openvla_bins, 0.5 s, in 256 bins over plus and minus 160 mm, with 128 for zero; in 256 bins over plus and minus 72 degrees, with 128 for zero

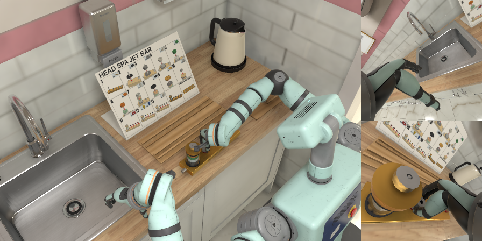R 94 102 1362, 0 69 73, -23 -71 67, 20, tips 11 22 104, 20 54 105, 5 55 104. L -139 235 940, 0 68 73, 93 28 -26, 81, tips 13 10 103, 18 -89 104, 3 -90 105. Base. Camera 1118, -1 -68 -73

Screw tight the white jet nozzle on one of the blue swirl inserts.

129 128 128 127 86 82 88 126 119 129 128 134 128 128 133 129 128 127 128 128 128 128 255 128 128 128 128 128 128 128 128 128 128 128 128
